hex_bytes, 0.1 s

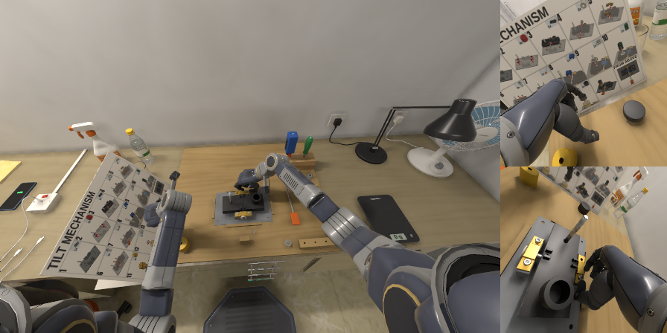R -14 703 441, 0 100 1, -98 0 19, 10, tips 18 29 106, 18 65 108, 6 44 74, -10 40 65, -21 38 59. L -328 655 307, -2 97 26, 100 0 8, 55, tips 16 1 124, 15 -95 126, 6 -43 74, -10 -40 66, -21 -39 60. Base. Head -4 50. Camera 758, 0 77 64, 100 0 0

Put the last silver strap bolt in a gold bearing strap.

7FF80178980C7F182AE438008008008008008008008008008008008008008008008008008008008008006D2800800800800800800800800800800800800800800800800800800800800
